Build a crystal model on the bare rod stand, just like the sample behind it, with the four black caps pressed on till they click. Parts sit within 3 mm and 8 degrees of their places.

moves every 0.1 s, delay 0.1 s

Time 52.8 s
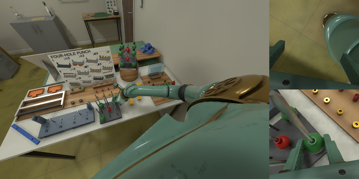C551 R461647341434574514521500598037e567593318 L426669188500600500579500561110e424572129 E462551

R501502500
hold
R500500499
hold
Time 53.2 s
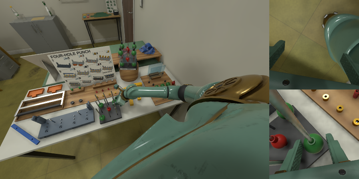C551 R461649341434574515522500598046e566593318 L426669188500600500579500561110e423572129 E462551

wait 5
R499499500
hold
hold
hold
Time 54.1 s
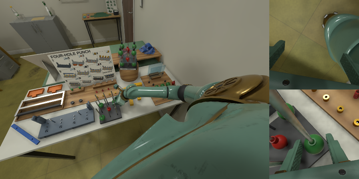C551 R461649341434574514522500598046e566593318 L426669188500600500579500561110e423572129 E462551

R501485499
R501468499
R500455499
R500448500
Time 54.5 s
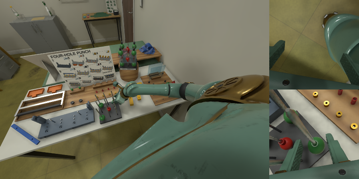C551 R461640340434574515522500598046e568591320 L426669188500600500579500561110e423572129 E462551

R500445500e503482515
R500444500e500482515
R503445499500501500500e501480515
R508450498500504500500e504480512
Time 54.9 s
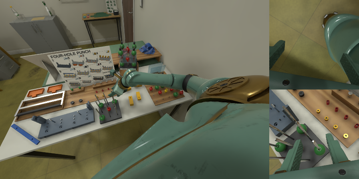C551 R461616340434574515522500598046e569583326 L426669188500600500579500561110e423572129 E462551

R519472496499511500500
R528494495499516500500
R532506497500519500500
R532508501500520500500
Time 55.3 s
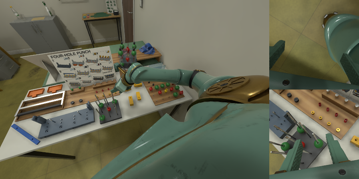C551 R470607339438574526539501592046e574578327 L426669188500600500579500561110e423572129 E462551

R530509506500520500500
R529510511500519499500
R531510517500519499500
R535510521500520500500
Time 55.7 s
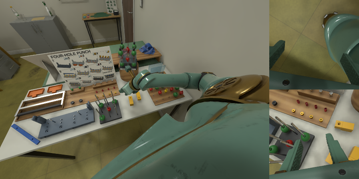C551 R483611342448574542564501577046e583577323 L426669188500600500579500561110e423572129 E462551

R542509522500520500500
R548509522500519499500
R552509521500518499500
R554508519500517500500
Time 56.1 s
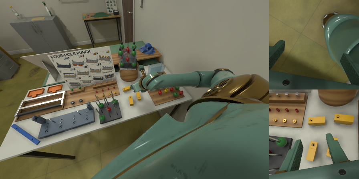C551 R502615351462574555583501556046e593570320 L426669188500600500579500561110e423572129 E462551

R556507515501516500500
R557508511501516499500
R557507507500515499500
R558507504500515499500
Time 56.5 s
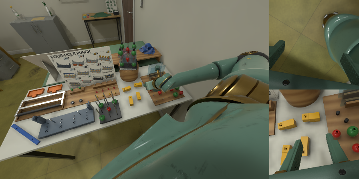C551 R526619357476574563594501535046e604550319 L426669188500600500579500561110e423572129 E462551

R558507501500516500500
R558508499500517500500
R554508496499518499500
R550509493499519499500
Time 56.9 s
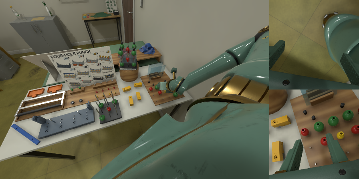C551 R551622357491574567599501512046e604529320 L426669188500600500579500561110e423572129 E462551

R544510493500520499500
R538510496500520500500
R535510500500520500500
R534510505500520499500
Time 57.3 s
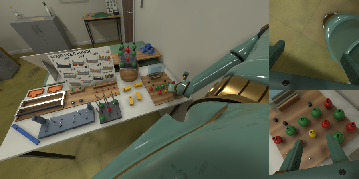C551 R569626355511574566599501483046e604525319 L426669188500600500579500561110e423572129 E462551

R532512509500519499500
R530515511500518500500
R520519507500512500500
R509520503500506499500
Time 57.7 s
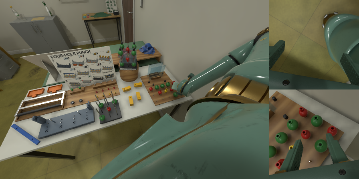C551 R582632359528574561590501457046e605529319 L426669188500600500579500561110e423572129 E462551

R503513500
hold
R500500500500500500500
hold
R500501500
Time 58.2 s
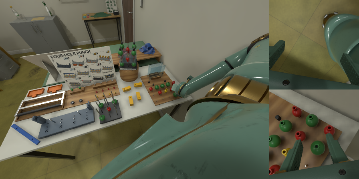C551 R584637359530574560589500455046e606535318 L426669188500600500579500561110e423572129 E462551

R500509500
R500518499
R500526499
R500530499
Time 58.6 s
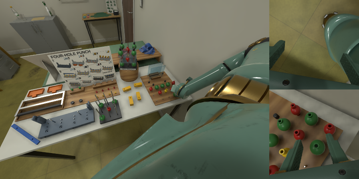C551 R584641359530574560589500455046e606539318 L426669188500600500579500561110e423572129 E462551

R500525499
R499516499
R499508500
R500503500
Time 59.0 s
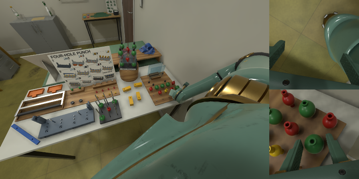C551 R584651359531574560589500455046e606550316 L426669188500600500579500561110e423572129 E462551

hold
R501500500
R500500500500500500481
hold
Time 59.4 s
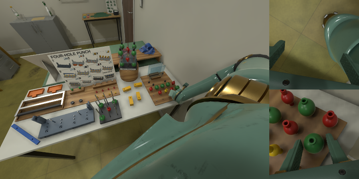C551 R584652359530574560589500455046e606551316 L426669188500600500579500561110e423572129 E462551

hold
hold
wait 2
R500484500
R499469499
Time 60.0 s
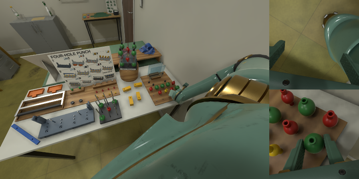C551 R584652359530574560589500455037e606551316 L426669188500600500579500561110e423572129 E462551

R489460495500497500500
R476460492500494500500
R462468490500490500500
R451479489500487500500
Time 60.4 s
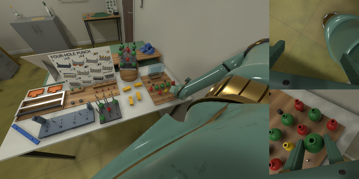C551 R579637357528574561591500459037e606537318 L426669188500600500579500561110e423572129 E462551

R446484492500486500500
R444485498500486500500
R443485502500487501500
R443485504500487501500
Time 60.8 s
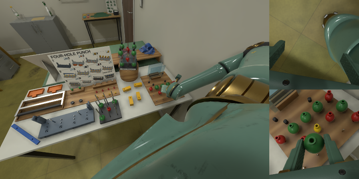C551 R557629354516574565597500477037e605544318 L426669188500600500579500561110e423572129 E462551

R443486502500487500500
R443487499501488500500
R443488495501489501500
R444487492500489501500
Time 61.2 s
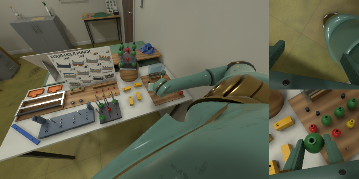C551 R532623355503575567600499495037e600563318 L426669188500600500579500561110e423572129 E462551

R444487488500489501500
R445487484500489500500
R447487479501489500500
R449486476501489501500
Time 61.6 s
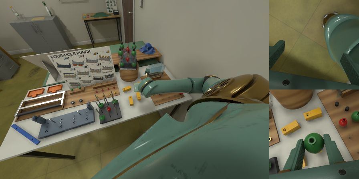C551 R508617350492575566599500512037e584581319 L426669188500600500579500561110e423572129 E462551

R451486473500488501500
R452487470500487500500
R456486466500487500500
R460485462500486501500
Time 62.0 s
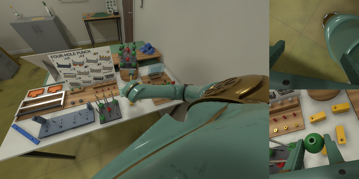C551 R487612339481574564596500529037e564594318 L426669188500600500579500561110e423572129 E462551

R466484458500485501500
R472486458500485500500
R483498470499489500500
R492510484499494500500
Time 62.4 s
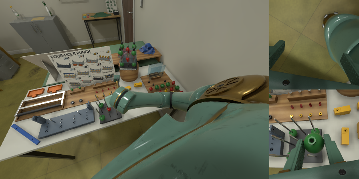C551 R471605322467574559587500549037e548601312 L426669188500600500579500561110e424572129 E462551

R498510495500497500500
hold
hold
hold
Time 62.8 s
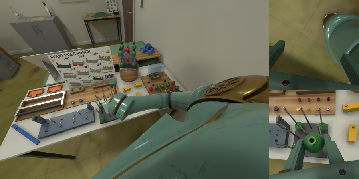C551 R469608317464574556584500554037e548600313 L426669188500600500579500561110e423572129 E462551

R500501500
R500504500
R500505499
R501505499
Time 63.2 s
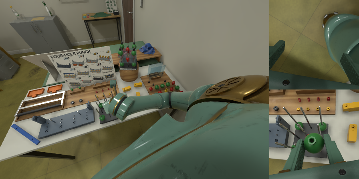C551 R469609318464574556584500554037e548600313 L426669188500600500579500561110e423572129 E462551

R501505500
R500505500
R500504500
hold
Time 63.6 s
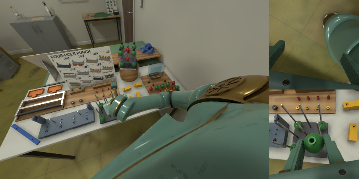C551 R469611317464574556584500554037e549599314 L426669188500600500579500561110e423572129 E462551

hold
hold
R501513500
R501527500
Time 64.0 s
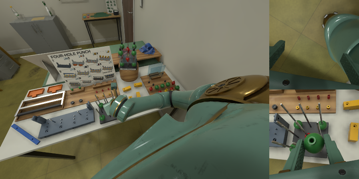C551 R469612317464574556584500554037e550599314 L426669188500600500579500561110e424572129 E462551

R501538500
R501543499
R501546499
R501546499
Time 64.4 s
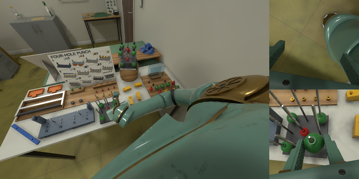C551 R469629317464574557584500554037e554597316 L426669188500600500579500561110e424572129 E462551

R501541500
R500534499
R501525499e498500501
R501517499500500500514
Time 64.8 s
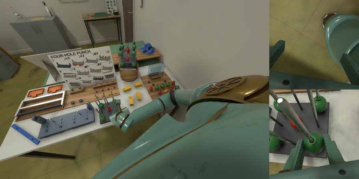C551 R469646317464574557584500554037e555598315 L426669188500600500579500561110e423572129 E462551

R501509500499500500512
hold
R500500500500500500500
hold
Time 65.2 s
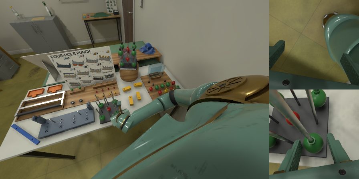C551 R469649317464574556584500554049e554597316 L426669188500600500579500561110e423572129 E462551

hold
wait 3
R500484499
R500468499
R500456500
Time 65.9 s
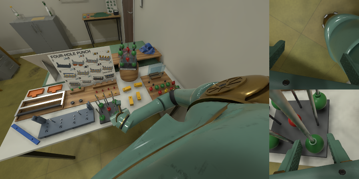C551 R469645317464574556584500554049e554597316 L426669188500600500579500561110e423572129 E462551

R500449500
R500445500
R501445501
R501445504
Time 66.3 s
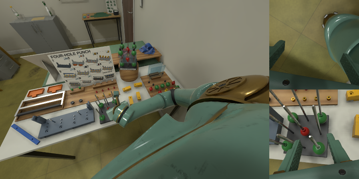C551 R469623317463574556584501554049e554597316 L426669188500600500579500561110e423572129 E462551

R503450511500501500494
R510468527500503500500
R518487543499504499493
R525498550498506499500
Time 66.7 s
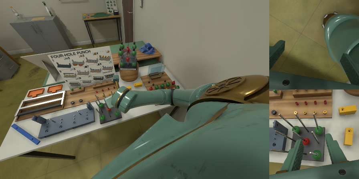C551 R472606325465575556585501552036e551597316 L426669188500600500579500561110e424572129 E462551

R530502548497507499494
R536503542497508499500
R542503538496510499494
R543503537495513499500
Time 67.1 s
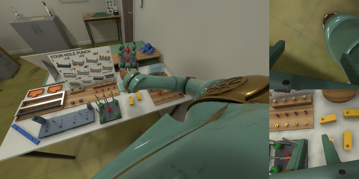C551 R486607345472578556590502543024e568586324 L426669188500600500579500561110e424572129 E462551

R542504536494515499495
R538504535493517499500
R535503534493518499500
R532503533493518500500
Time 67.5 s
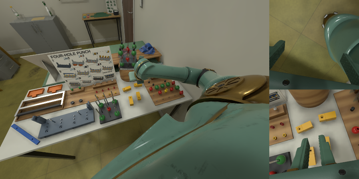C551 R504609360486584553598504520019e582575326 L426669188500600500579500561110e423572129 E462551

R530502531493517500500
R527502529493518500500
R525502527493518500503
R522503525493518501500
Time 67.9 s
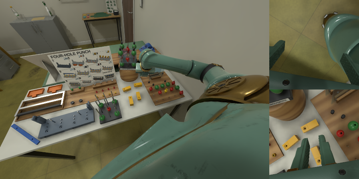C551 R516610373499589546600505493019e586569327 L426669188500600500579500561110e423572129 E462551

R521502524493517501496
R521502522493517502500
R520502521493518502500
R519502520494518502500
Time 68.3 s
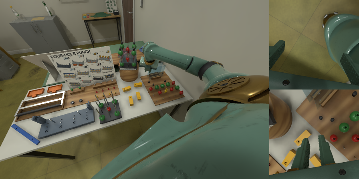C551 R526611383507594535594505467018e585567328 L426669188500600500579500561110e423572129 E462551

R517502520494518503500
R517502519494518503500
R516501518494517503500
R515501517495517504500
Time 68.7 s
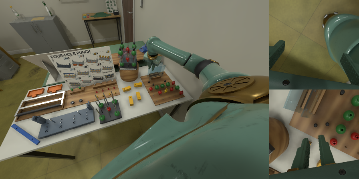C551 R533612392511597523582504443018e581566331 L426669188500600500579500561110e423572129 E462551

R514501516495518504500
R514501516495518504500
R514501517495517504500
R514501517495517505500
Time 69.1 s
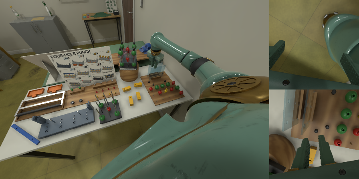C551 R539613399509599512564503423018e577565333 L426669188500600500579500561110e423572129 E462551

R514501517495518505500
R513501517496518505500
R512501516497516505500
R509500512498513504500
